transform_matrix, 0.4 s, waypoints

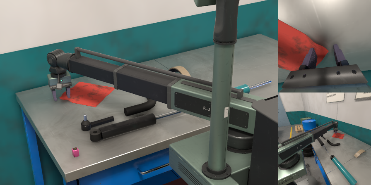R 815 377 918, 0 0 -100, 12 99 0, 50. Base. Camera -862 843 1807, 79 -41 -46, -47 -88 -3
matrix: -0.992 0.124 0.002 0.815 0.124 0.992 0.003 0.377 -0.002 0.003 -1.000 0.918; gripper: 0.050
base: 0.000 0.000 0.000

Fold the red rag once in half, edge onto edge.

matrix: -0.992 0.123 0.001 0.814 0.123 0.992 -0.008 0.376 -0.002 -0.008 -1.000 0.911
